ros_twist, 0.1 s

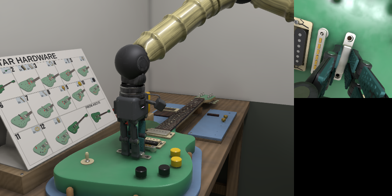R 736 -87 65, 1 0 -100, 12 99 0, 17. Base. Camera 469 568 379, 32 -92 -24, -94 -33 0

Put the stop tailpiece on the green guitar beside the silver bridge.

twist: {linear: {x: -0.001, y: -0.004, z: 0.001}, angular: {x: -0.01, y: 0.02, z: 0.03}}
gripper: {position: 0.010}
cmd_vel: {linear: {x: 0.000, y: 0.000}, angular: {z: 0.00}}
